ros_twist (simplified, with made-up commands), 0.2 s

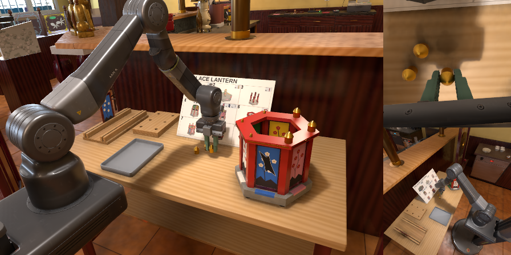R 616 -149 41, -1 0 -100, 11 -99 0, 23. Base. Camera -222 -630 610, 74 51 -44, 54 -84 -7

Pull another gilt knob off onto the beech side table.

twist: {linear: {x: -0.003, y: -0.002, z: -0.077}, angular: {x: 0.01, y: -0.02, z: 0.00}}
gripper: {position: 0.044}
cmd_vel: {linear: {x: 0.000, y: 0.000}, angular: {z: 0.00}}
